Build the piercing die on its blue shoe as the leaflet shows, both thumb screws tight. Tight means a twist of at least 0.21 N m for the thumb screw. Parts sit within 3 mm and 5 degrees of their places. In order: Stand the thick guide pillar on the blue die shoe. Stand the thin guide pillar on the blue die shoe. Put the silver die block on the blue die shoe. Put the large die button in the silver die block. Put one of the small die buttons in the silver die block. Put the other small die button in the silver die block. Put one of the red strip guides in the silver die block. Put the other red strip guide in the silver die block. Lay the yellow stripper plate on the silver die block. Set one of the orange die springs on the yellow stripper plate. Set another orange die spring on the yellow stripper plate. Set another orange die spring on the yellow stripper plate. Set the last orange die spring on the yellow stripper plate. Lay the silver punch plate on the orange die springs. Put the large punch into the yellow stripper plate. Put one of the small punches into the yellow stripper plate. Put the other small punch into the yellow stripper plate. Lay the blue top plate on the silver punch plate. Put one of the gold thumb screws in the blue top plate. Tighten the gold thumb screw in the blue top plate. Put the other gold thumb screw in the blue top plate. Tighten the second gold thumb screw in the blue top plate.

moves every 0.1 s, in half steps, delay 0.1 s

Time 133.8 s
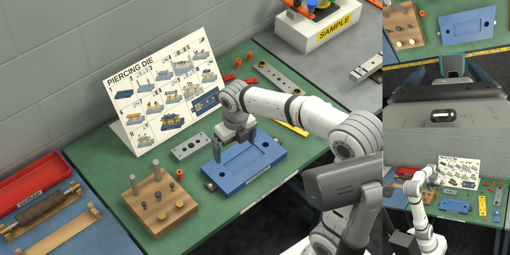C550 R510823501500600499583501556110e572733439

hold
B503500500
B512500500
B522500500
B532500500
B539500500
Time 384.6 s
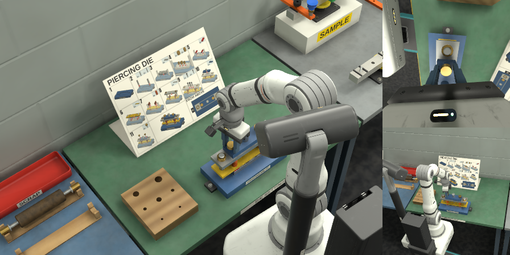C550 R509852527500600499419501558033e551733472

R500500500500380500500
R500500500500392500500
R500500500500416500500
R500500500500448500491
R500500500500476500500
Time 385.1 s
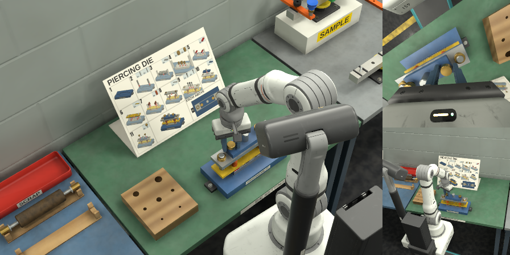C550 R509852527500600499405500470033e551733472

hold
R500500500500500500491
hold
hold
R500500500500514500500
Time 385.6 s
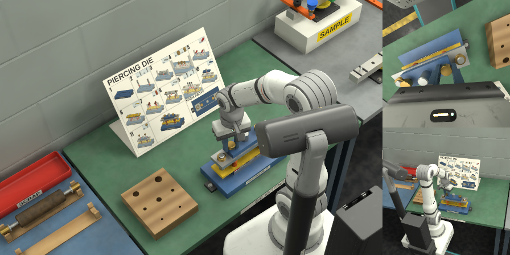C550 R509852527500600499406500465027e551733472

R500500500500538500500
R500500500500568500500
R500500500499596502500
R500500500499612502500
R500500500500618500500
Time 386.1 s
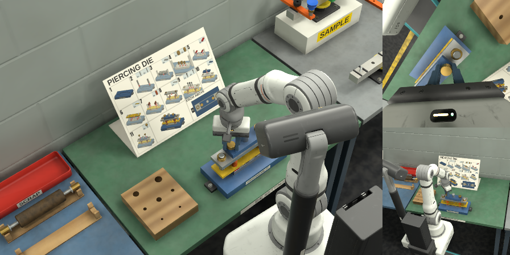C550 R509852527500600499402500520027e551733472

R500500500502620501500
R500500500502622501500
R500500500502622501500
R500500500502620501500
R500500500502620501500
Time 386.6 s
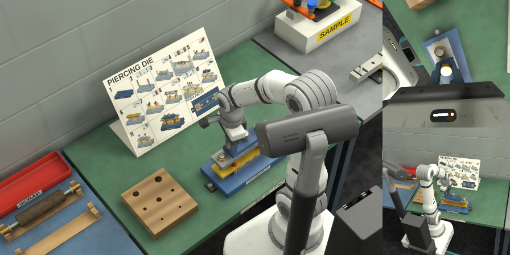C550 R509853527500600499474501596027e551733472

R500500500502620501500
R500500500502620501500
R500500500502620501500
R500500500502620501500
R500500500500620500500
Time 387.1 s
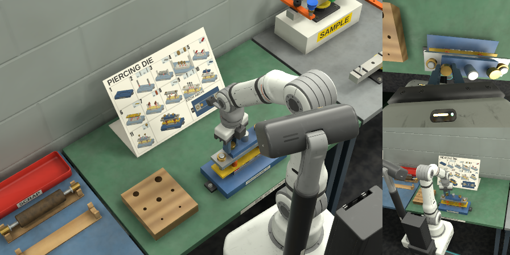C550 R509853527500600499581501559027e551733472

R500500500500622500500
R500500500500622500500
R500500500500620500500
R500500500500620500500
R500500500500620500500
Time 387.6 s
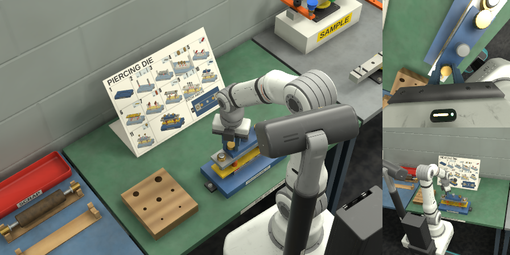C550 R509853527500600499594500465027e551733472

R500500500500620500500
R500500500500622500500
R500500500500622500500
R500500500500620500500
R500500500500620500500
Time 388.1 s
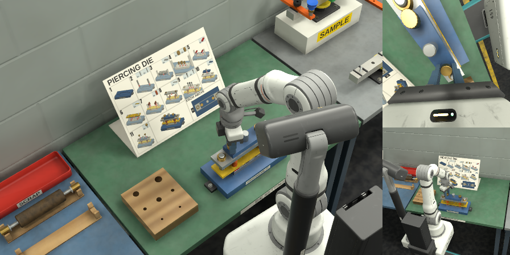C550 R509853527500600499511499401027e551733472

R500500500500608500500
R500500500500584500500
R500500500500554500500
R500500500500524500500
hold
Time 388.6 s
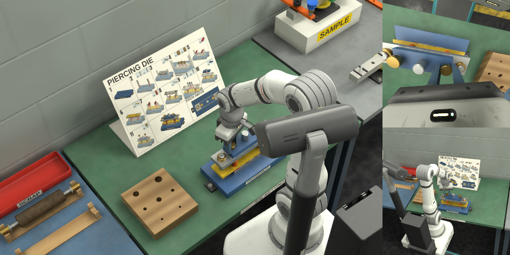C550 R509853527500600499440499420027e551733472

hold
R500500500500500500510
R500500500500500500507
hold
hold
R500500500500496500500
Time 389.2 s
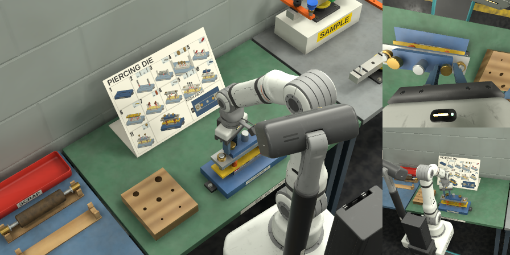C550 R509853527500600499439499420034e551733472

R500498500500476500500
R500498500500452500500
R500500500500422500500
R500500500500398500500
R500500500500388500500
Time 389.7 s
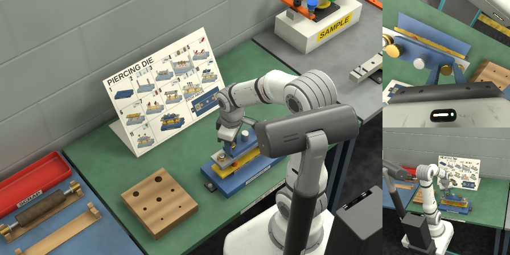C550 R509853527500600499469499405034e551733472

R500500500500386500500
R500500500500384500500
R500500500500384500500
R500500500500386500500
R500500500500386500500
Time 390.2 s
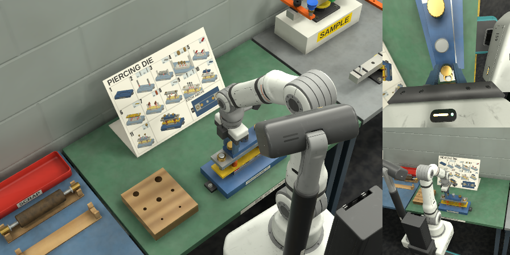C550 R509853527500600499567500425034e551733472

R500500500500384500500
R500500500500384500500
R500498500500386500500
R500498500501386498500
R502500501501386498500
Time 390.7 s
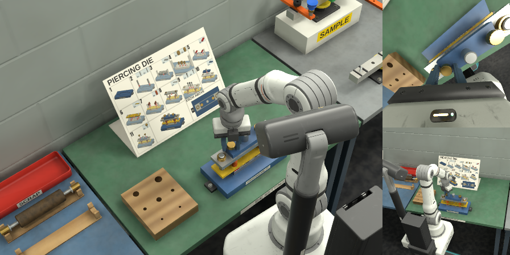C550 R509853527500600499595501530034e551733471

R500500500500384500500
R500500500500384500500
R500500500500386500500
R501500498500386500500
R500500500500388500500
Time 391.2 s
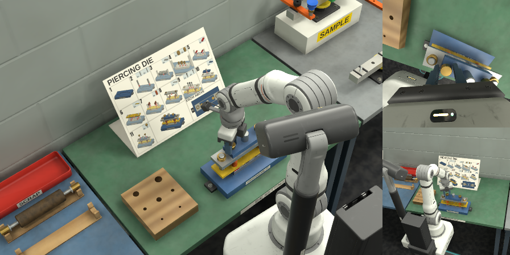C550 R509853527500600499531501595034e551733472

R500500500500408500500
R500500500500434500491
R500500500500464500500
hold
R500500500502498501491
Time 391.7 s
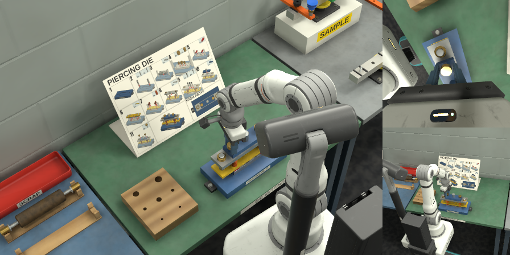C550 R509853527500600499461501592028e551733472

hold
hold
R500498500500504500491
R500498500500524500500
R500500500500550500500
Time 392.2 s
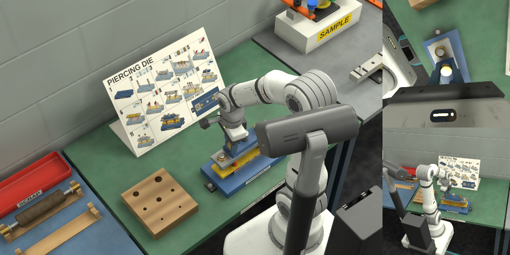C550 R509853527500600499461501592027e551733472

R500498500500580500500
R500498500500604500500
R500500500500614500500
R500500500500618500500
R500500500500618500500
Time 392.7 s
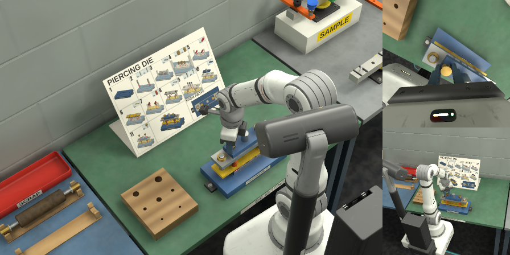C550 R509853527500600499534501594027e551733472

R500500500500618500500
R500500500500616500500
R500498500500616500500
R500500500500618500500
R500500500499618502500
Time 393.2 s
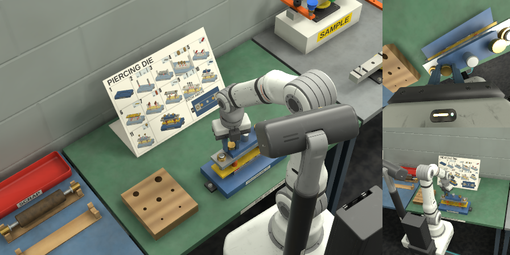C550 R509853527500600499599500516027e551733472

R500500500499616502500
R500500500499616502500
R500500500499618502500
R500498500499618502500
R500500500502618501500
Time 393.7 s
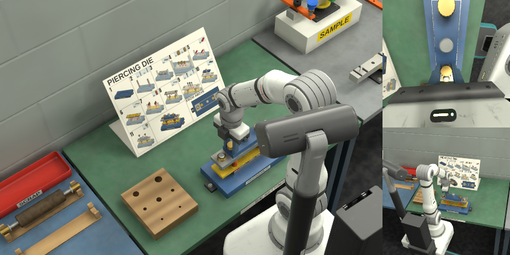C550 R509853527500600499552499415027e551733472

R500500500502614501500
R500500500500594500500
R500500500499570502500
R500500500500542500500
hold
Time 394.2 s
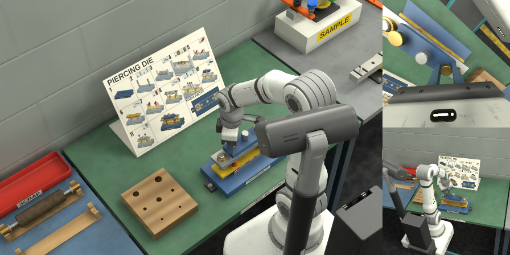C550 R509853527500600499474499403027e551733472

hold
hold
R500500500500502500514
hold
hold
hold
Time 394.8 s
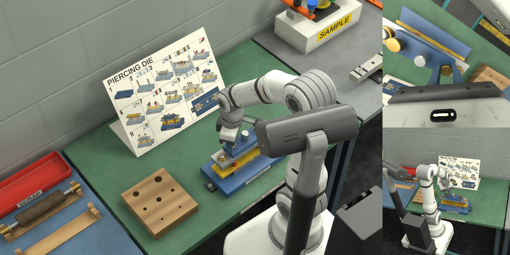C550 R509853527500600499471499404035e551733472

hold
hold
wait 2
R500482500
R500460500500500500507
R500430500
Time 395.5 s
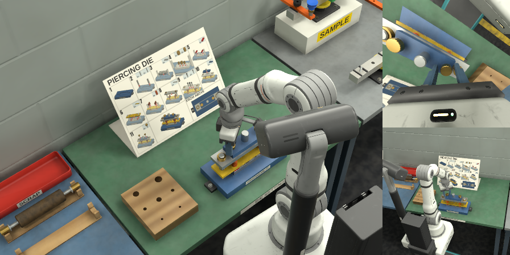C550 R509852527500600499471499404041e552733471

R500410500500500500514
R500402500
R500408500500500500503
R500430500
R500454500
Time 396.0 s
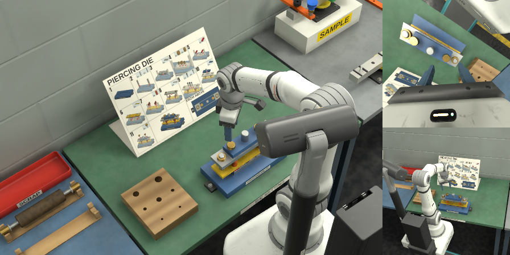C550 R509830527500600500471500404059e560733460

R500476500
R500488500
hold
R500498500
hold
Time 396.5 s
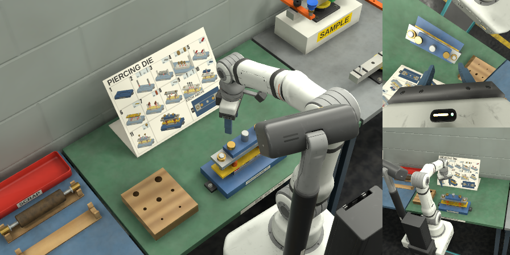C550 R509823527500600499471499404059e562733457

hold
hold
hold
hold
hold
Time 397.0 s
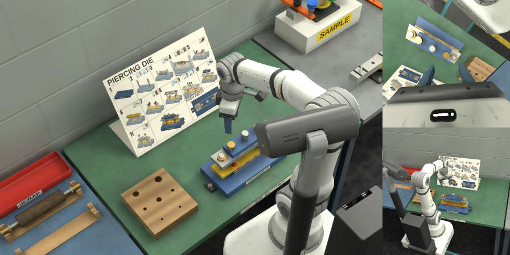C550 R509823527500600499471499404059e562733458

hold
hold
hold
hold
hold
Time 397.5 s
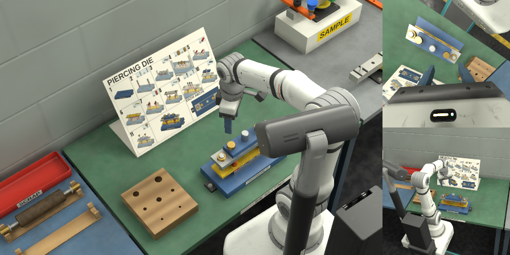C550 R509823527500600499471499404059e562733458

done
